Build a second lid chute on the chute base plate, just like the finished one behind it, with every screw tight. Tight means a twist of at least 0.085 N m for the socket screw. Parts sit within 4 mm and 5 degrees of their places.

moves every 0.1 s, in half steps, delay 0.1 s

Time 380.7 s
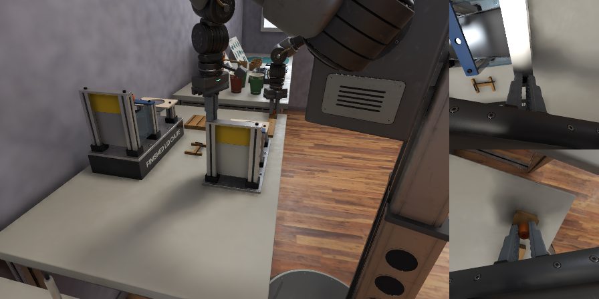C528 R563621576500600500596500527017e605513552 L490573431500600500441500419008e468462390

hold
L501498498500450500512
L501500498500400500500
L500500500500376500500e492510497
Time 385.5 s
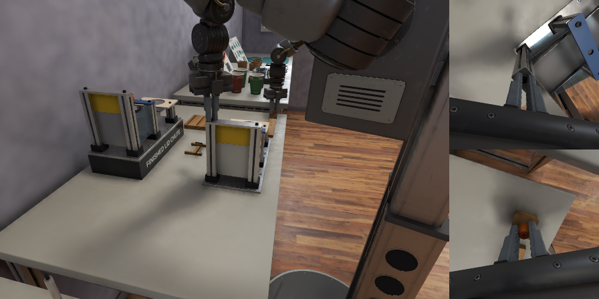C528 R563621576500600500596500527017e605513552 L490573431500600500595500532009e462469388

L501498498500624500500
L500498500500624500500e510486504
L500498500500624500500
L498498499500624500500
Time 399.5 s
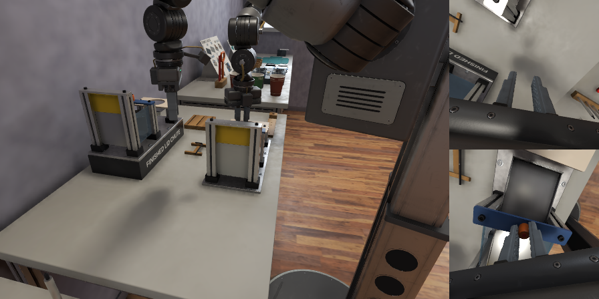C528 R514590458500600500596500527017e530494510 L467564413500600500509500400026e458461361

R502492501
hold
hold
hold
R500500500
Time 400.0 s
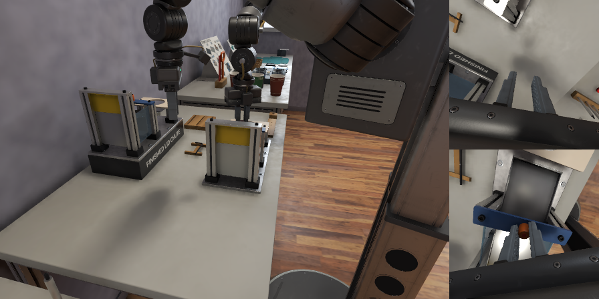C528 R514589458500600500596500527017e531494510 L467563413500600500509500400026e458460361

R500502500
hold
R502500501
hold
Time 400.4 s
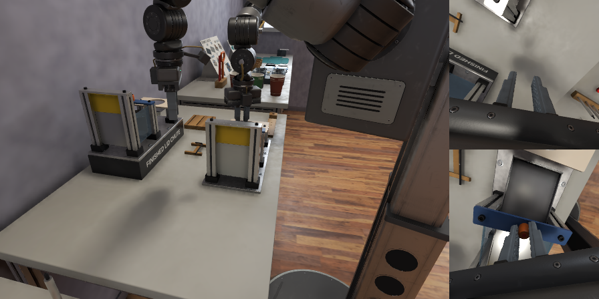C528 R514590458501600500596499527017e531494510 L467563413500600500509500400026e458460361

hold
R502498501500500500524
hold
hold
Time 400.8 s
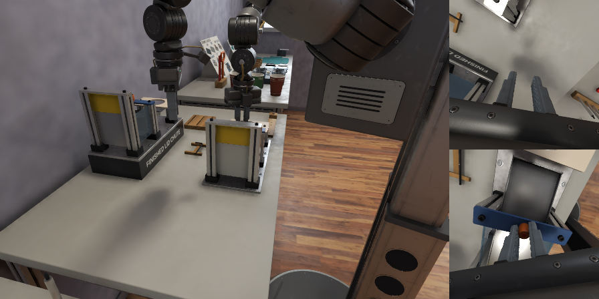C528 R514590459500600500596500527017e531494510 L467564413500600500509500400026e458460361

hold
hold
hold
R500498500
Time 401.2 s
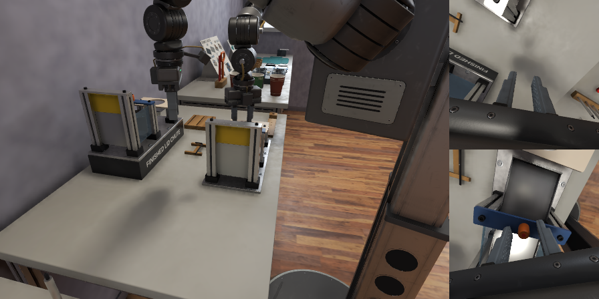C528 R514590459500600500596500527041e531494510 L467563413500600500509500400026e458460361

R500486500
R501470498
R500454500
R500448500
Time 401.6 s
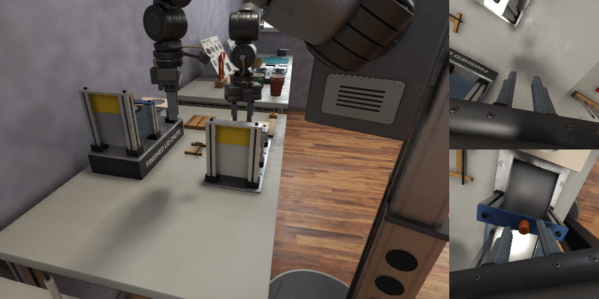C528 R514586458500600500596500527041e531492510 L467564413500600500509500400026e458461361

R500454500e508458498
R501468498
R500484500
R500494500
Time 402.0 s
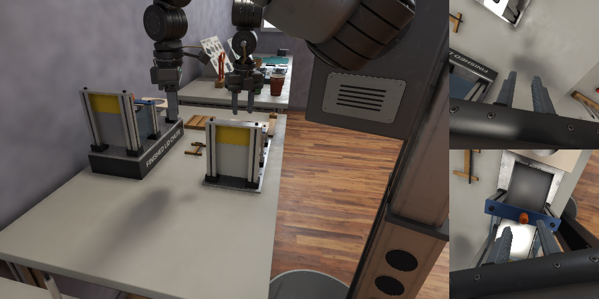C528 R514577458500600500596500527041e533484510 L467563413500600500509500400026e458460361

L500500500
hold
B500500498
B500500489
B500500474
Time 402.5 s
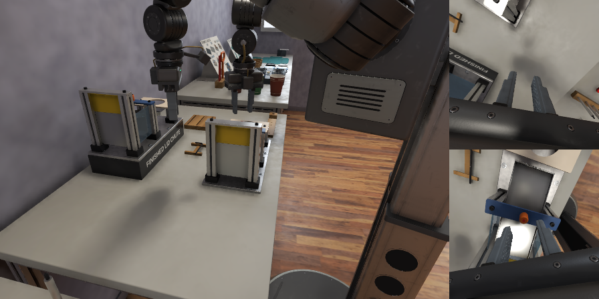C528 R514577458500600500596500527041e533483510 L467564413500600500508500400026e457460361

B500500462
B500500464
R502500504 B500500479
hold
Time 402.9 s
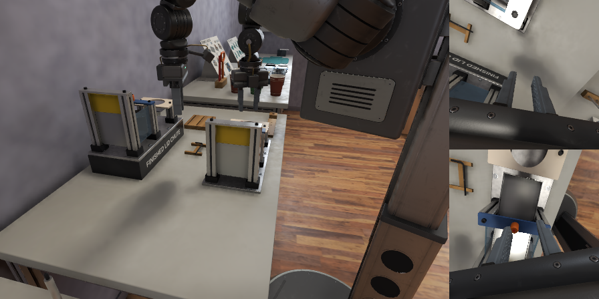C528 R520577465501600500598499518041e544483515 L469564424500600500500500400026e455460373

hold
hold
hold
hold
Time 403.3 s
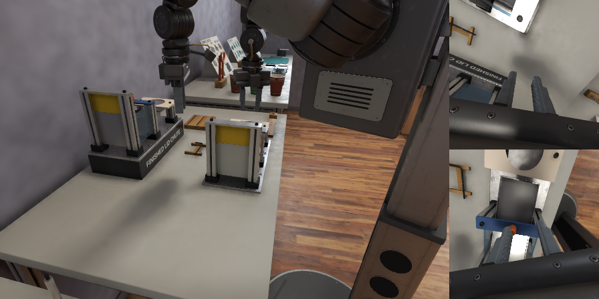C528 R521577465501600500598499517041e545483516 L469564424500600500499500400026e455460374

hold
R500500500
hold
hold
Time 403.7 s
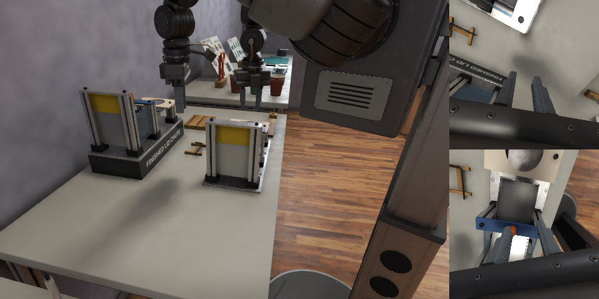C528 R521577466500600500598500517041e545483516 L469563425500600500499500400026e455460374

hold
R514490509 L502508511500494500494
R528480515 L504520524500486500500
R544466523 L504534538500474500500
